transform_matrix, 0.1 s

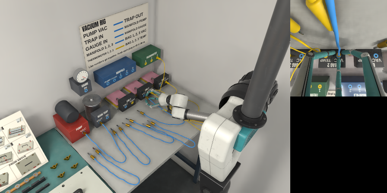R 682 -391 31, 88 -6 -47, 29 85 44, 26, tips 0 -20 199, 17 10 199, -17 10 200. Base. Camera -149 555 1101, 51 -57 -64, -74 -67 0
matrix: -0.370 0.293 0.882 0.682 0.527 0.848 -0.061 -0.391 -0.765 0.443 -0.468 0.031; gripper: 0.026; thumb: 0.000 -0.020 0.199; index: 0.017 0.010 0.199; middle: -0.017 0.010 0.200
base: 0.000 0.000 0.000

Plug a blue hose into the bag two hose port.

matrix: -0.369 0.293 0.882 0.681 0.527 0.847 -0.061 -0.392 -0.765 0.443 -0.468 0.030; gripper: 0.010; thumb: 0.000 -0.012 0.197; index: 0.005 0.003 0.195; middle: -0.005 0.003 0.196
